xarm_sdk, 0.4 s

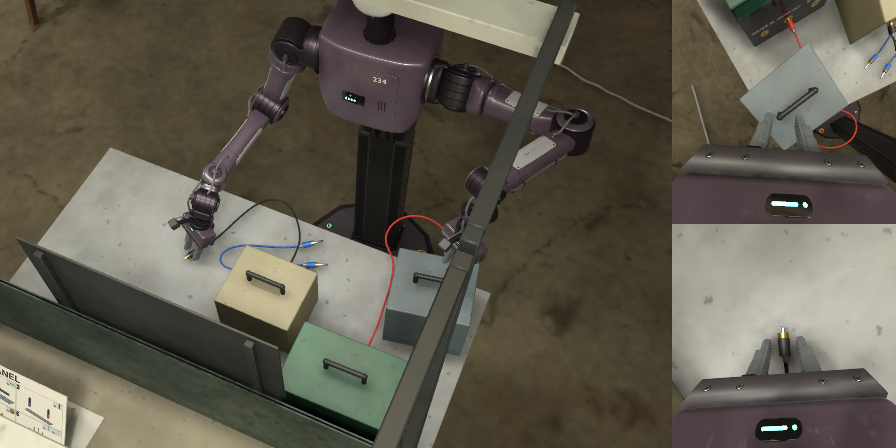R 491 -402 23, 32 -20 -93, -53 -85 0, 36. L 447 343 342, 17 -13 -98, -58 -82 1, 32. Base. Camera 1442 405 2046, -50 -19 -85, -36 93 0
right.set_servo_cartesian([491.0, -401.5, 22.9, -179.8, -22.2, -31.9])
right.set_gripper_position(275)
left.set_servo_cartesian([446.7, 343.2, 342.2, 179.7, -12.1, -35.2])
left.set_gripper_position(244)
base.move(0.0, 0.0, 0.0)

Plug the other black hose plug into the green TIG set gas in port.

right.set_servo_cartesian([489.5, -400.7, 19.0, -179.8, -22.2, -31.9])
left.set_servo_cartesian([446.9, 343.2, 342.1, 179.7, -12.1, -35.2])
